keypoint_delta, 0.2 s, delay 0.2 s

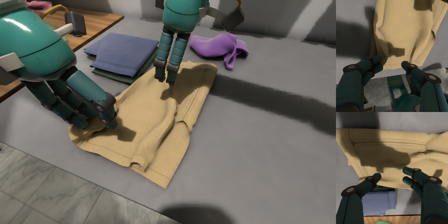R 9 178 257, -15 99 6, -34 1 -94, 46, tips 0 -32 146, 12 31 147, -12 31 147. L -117 188 133, 25 97 -9, 91 -26 -34, 40, tips 0 29 146, 12 -28 146, -12 -27 146. Base. Head 20 52. Camera 1026, 0 79 62, 100 0 0

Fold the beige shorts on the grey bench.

R483503508513502504508502489t500496500i500504500m500504500 L500500500504500498496502501t500500500i500500500m500500500 B500500500 E499500
